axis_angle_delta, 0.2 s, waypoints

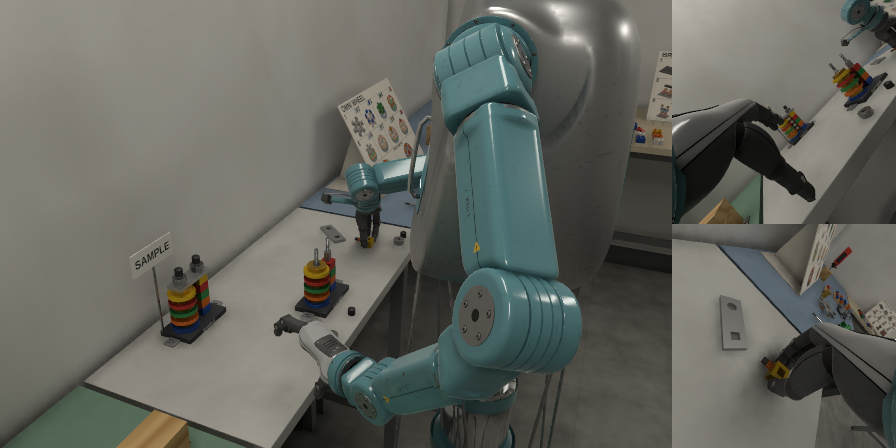R 328 -321 17, 0 0 -100, -2 -100 0, 22, tips 15 27 124, 21 64 125, 4 64 126. L 274 250 82, 55 -33 -77, -66 40 -64, 96, tips 15 12 123, 21 -106 124, 4 -106 125. Base. Camera -36 970 710, 30 -85 -44, -94 -33 0

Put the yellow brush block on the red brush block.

right position: 0.0 0.0 0.0; gripper: 0.7; thumb: 0.1 1.1 -0.2; index: 0.0 -0.7 -0.2; middle: 0.0 -0.5 -0.1
base: 0.0 0.0 0.0
